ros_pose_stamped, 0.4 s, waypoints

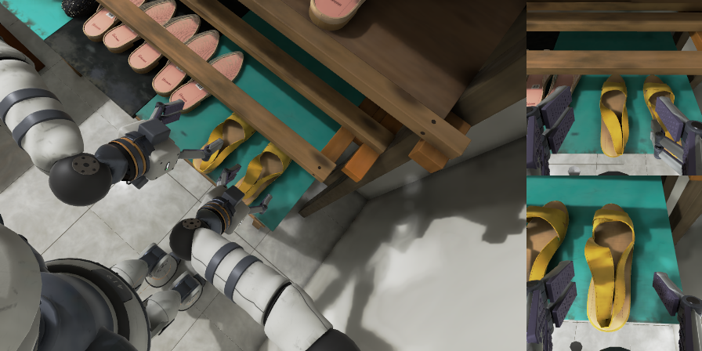R 421 -75 68, 71 2 -70, 3 -100 0, 89. L 414 60 209, 79 0 -61, 0 -100 0, 94. Camera 296 -158 726, 24 11 -96, 64 -76 7
right_pose: {position: {x: 0.4209, y: -0.0751, z: 0.0683}, orientation: {x: -0.923, y: -0.015, z: -0.384, w: 0.005}}
right_gripper: {position: 0.0888}
left_pose: {position: {x: 0.4143, y: 0.0598, z: 0.2093}, orientation: {x: 0.898, y: 0.003, z: 0.441, w: 0.001}}
left_gripper: {position: 0.0939}

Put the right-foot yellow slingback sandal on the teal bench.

right_pose: {position: {x: 0.4131, y: -0.1145, z: 0.1472}, orientation: {x: -0.924, y: -0.015, z: -0.381, w: 0.006}}
left_pose: {position: {x: 0.4142, y: 0.0596, z: 0.2092}, orientation: {x: 0.898, y: 0.003, z: 0.441, w: 0.001}}
